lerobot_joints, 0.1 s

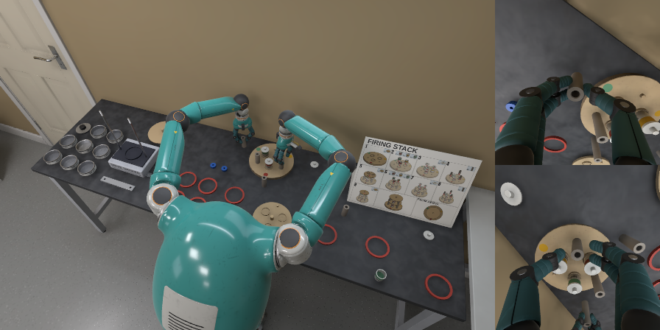R joints 128 47 -88 81 106 -86 -99, 568 -64 103, -2 0 -100, -94 35 2, 36, tips 0 -27 146, 12 25 147, -12 25 147. L joints 130 51 -102 68 -68 78 -24, 639 165 76, 0 0 -100, 45 -89 0, 13, tips 0 15 145, 12 -15 147, -12 -15 147. Torso joints 341. Base. Camera -323 -292 1200, 57 26 -78, 37 -93 -5
{"right_j1.pos": 128.2, "right_j2.pos": 47.5, "right_j3.pos": -87.5, "right_j4.pos": 81.4, "right_j5.pos": 105.5, "right_j6.pos": -85.5, "right_j7.pos": -99.1, "right_grip.pos": 28, "right_thumb_x.pos": 0.0, "right_thumb_y.pos": -27.2, "right_thumb_z.pos": 145.9, "right_index_x.pos": 11.5, "right_index_y.pos": 25.5, "right_index_z.pos": 146.9, "right_middle_x.pos": -11.5, "right_middle_y.pos": 25.5, "right_middle_z.pos": 146.7, "left_j1.pos": 129.8, "left_j2.pos": 51.2, "left_j3.pos": -102.0, "left_j4.pos": 67.6, "left_j5.pos": -67.8, "left_j6.pos": 78.4, "left_j7.pos": -23.5, "left_grip.pos": 11, "left_thumb_x.pos": 0.0, "left_thumb_y.pos": 15.3, "left_thumb_z.pos": 145.5, "left_index_x.pos": 11.5, "left_index_y.pos": -15.3, "left_index_z.pos": 146.9, "left_middle_x.pos": -11.5, "left_middle_y.pos": -14.9, "left_middle_z.pos": 147.1, "t1.pos": 340.8, "forward.pos": 0.0, "left.pos": 0.0, "turn_left.pos": 0.0}

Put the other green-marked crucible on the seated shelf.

{"right_j1.pos": 129.3, "right_j2.pos": 56.1, "right_j3.pos": -88.5, "right_j4.pos": 91.6, "right_j5.pos": 106.6, "right_j6.pos": -84.8, "right_j7.pos": -97.1, "right_grip.pos": 38, "right_thumb_x.pos": 0.0, "right_thumb_y.pos": -33.2, "right_thumb_z.pos": 145.8, "right_index_x.pos": 11.5, "right_index_y.pos": 31.8, "right_index_z.pos": 147.2, "right_middle_x.pos": -11.5, "right_middle_y.pos": 31.7, "right_middle_z.pos": 146.6, "left_j1.pos": 130.1, "left_j2.pos": 51.7, "left_j3.pos": -100.8, "left_j4.pos": 67.3, "left_j5.pos": -68.3, "left_j6.pos": 79.9, "left_j7.pos": -32.8, "left_grip.pos": 0, "left_thumb_x.pos": 0.0, "left_thumb_y.pos": 9.3, "left_thumb_z.pos": 143.6, "left_index_x.pos": 11.5, "left_index_y.pos": -10.6, "left_index_z.pos": 145.5, "left_middle_x.pos": -11.5, "left_middle_y.pos": -10.0, "left_middle_z.pos": 145.8, "t1.pos": 340.3, "forward.pos": 0.0, "left.pos": 0.0, "turn_left.pos": 0.0}
